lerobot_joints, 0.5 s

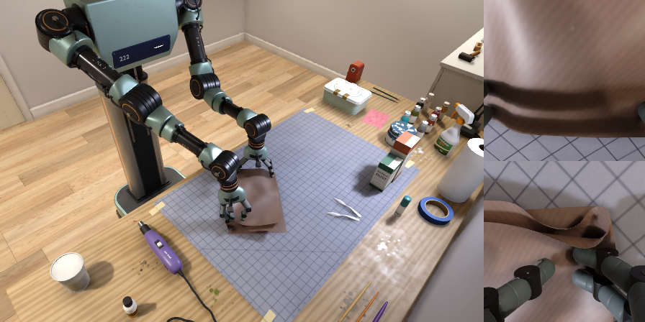R joints 54 -16 19 -10 -62 148, 669 -52 22, 20 5 -98, -65 -74 -17, 15, tips 0 -17 146, 12 16 147, -12 14 147. L joints 27 -11 67 -10 -94 53, 559 149 18, 1 0 -100, -66 -75 0, 126, tips 0 74 145, 12 -72 147, -12 -71 146. Torso joints 736. Camera 1113 -515 916, -49 52 -70, 70 71 4
{"right_j1.pos": 54.0, "right_j2.pos": -16.0, "right_j3.pos": 19.0, "right_j4.pos": -10.0, "right_j5.pos": -62.2, "right_j6.pos": 147.9, "right_grip.pos": 12, "right_thumb_x.pos": 0.0, "right_thumb_y.pos": -16.8, "right_thumb_z.pos": 145.9, "right_index_x.pos": 11.5, "right_index_y.pos": 15.8, "right_index_z.pos": 147.0, "right_middle_x.pos": -11.5, "right_middle_y.pos": 14.1, "right_middle_z.pos": 147.1, "left_j1.pos": 27.1, "left_j2.pos": -10.9, "left_j3.pos": 67.4, "left_j4.pos": -9.7, "left_j5.pos": -94.4, "left_j6.pos": 52.9, "left_grip.pos": 100, "left_thumb_x.pos": 0.0, "left_thumb_y.pos": 73.7, "left_thumb_z.pos": 145.4, "left_index_x.pos": 11.5, "left_index_y.pos": -72.1, "left_index_z.pos": 146.8, "left_middle_x.pos": -11.5, "left_middle_y.pos": -71.1, "left_middle_z.pos": 146.4, "t1.pos": 736.1}

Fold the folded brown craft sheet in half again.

{"right_j1.pos": 44.0, "right_j2.pos": -17.1, "right_j3.pos": 45.9, "right_j4.pos": -11.8, "right_j5.pos": -79.1, "right_j6.pos": 143.3, "right_grip.pos": 53, "right_thumb_x.pos": 0.0, "right_thumb_y.pos": -37.1, "right_thumb_z.pos": 145.4, "right_index_x.pos": 11.5, "right_index_y.pos": 36.1, "right_index_z.pos": 146.5, "right_middle_x.pos": -11.5, "right_middle_y.pos": 51.8, "right_middle_z.pos": 144.3, "left_j1.pos": 27.0, "left_j2.pos": -10.9, "left_j3.pos": 67.1, "left_j4.pos": -9.7, "left_j5.pos": -94.2, "left_j6.pos": 53.1, "left_grip.pos": 99, "left_thumb_x.pos": 0.0, "left_thumb_y.pos": 70.9, "left_thumb_z.pos": 146.4, "left_index_x.pos": 11.5, "left_index_y.pos": -71.0, "left_index_z.pos": 146.9, "left_middle_x.pos": -11.5, "left_middle_y.pos": -71.2, "left_middle_z.pos": 147.0, "t1.pos": 736.3}
